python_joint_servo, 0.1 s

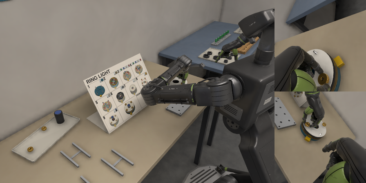R joints 89 85 -66 137 102 -68 10, 328 -231 1040, 0 2 -100, 71 71 1, 72, tips 15 -12 123, 15 105 124, 7 44 75, -10 40 67, -21 39 59. L joints 67 28 -71 113 51 -75 38, 451 -5 908, 1 0 -100, -75 66 -1, 12, tips 16 -28 124, 15 -65 125, 7 -45 73, -10 -40 65, -21 -40 59. Torso joints 384. Base. Camera -372 857 1614, 71 -44 -55, -54 -84 -2
right.servo_j([1.555, 1.485, -1.148, 2.393, 1.778, -1.195, 0.173])
right.gripper.move(0.072)
right.move_thumb(0.015, -0.012, 0.123)
right.move_index(0.015, 0.105, 0.124)
right.move_middle(0.007, 0.044, 0.075)
right.move_ring(-0.010, 0.040, 0.067)
right.move_little(-0.021, 0.039, 0.059)
left.servo_j([1.166, 0.496, -1.236, 1.974, 0.889, -1.303, 0.665])
left.gripper.move(0.012)
left.move_thumb(0.016, -0.028, 0.124)
left.move_index(0.015, -0.065, 0.125)
left.move_middle(0.007, -0.045, 0.073)
left.move_ring(-0.010, -0.040, 0.065)
left.move_little(-0.021, -0.040, 0.059)
torso.move(0.384)
base.move(0.000, 0.000, 0.000)

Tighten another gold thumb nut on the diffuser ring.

right.move_thumb(0.016, -0.012, 0.123)
right.move_index(0.015, 0.106, 0.124)
left.gripper.move(0.000)
left.move_thumb(0.014, -0.038, 0.122)
left.move_index(0.016, -0.056, 0.123)
left.move_middle(0.007, -0.045, 0.072)
